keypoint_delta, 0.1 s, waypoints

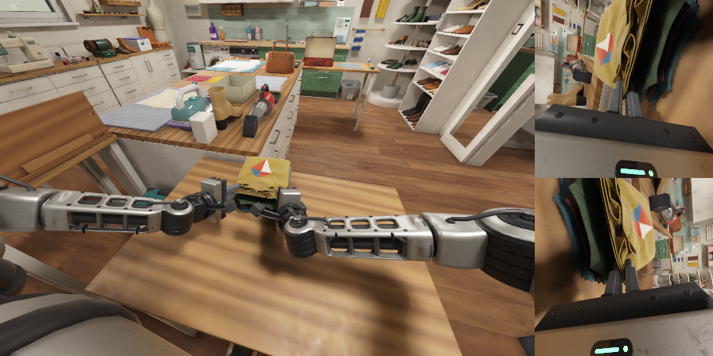R 37 405 369, -14 42 90, 7 -90 43, 7. L -101 405 394, 44 41 80, -7 90 -42, 7. Base. Head 20 42. Camera 1284, 0 67 74, 100 0 0

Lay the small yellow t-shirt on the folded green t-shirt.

R500497501500506496500498500 L501498501498508496498500500 B500500500 E499500
